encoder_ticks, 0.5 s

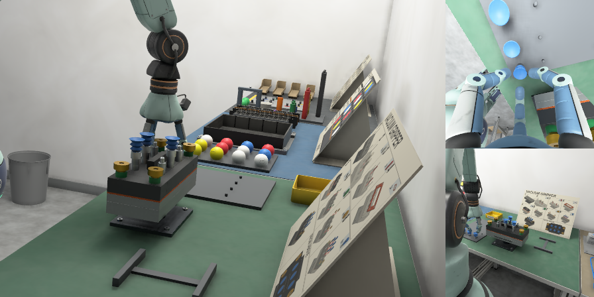R joints -23 26 121 -7 27 87, 364 161 69, 0 0 -100, 53 -85 0, 35, tips 0 -26 147, 22 13 147, -22 13 146. Torso joints 275. Base. Camera 529 -1017 401, -2 97 -24, 99 4 10
1790,2341,3420,1971,2353,3034,35,0,-26,147,22,13,147,-22,13,146,275,0,0,2048

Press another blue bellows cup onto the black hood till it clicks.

1791,2355,3421,1970,2337,3035,35,0,-26,147,22,13,147,-22,13,146,275,0,0,2048
